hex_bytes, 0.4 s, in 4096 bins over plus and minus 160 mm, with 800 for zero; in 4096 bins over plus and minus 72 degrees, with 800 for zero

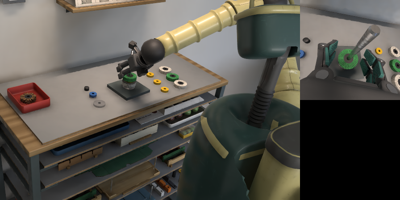R 0 662 1296, -32 71 63, 89 0 45, 76. Camera 756, 7 52 85, 99 -12 0

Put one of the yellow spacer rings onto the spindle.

80280679880080080051A
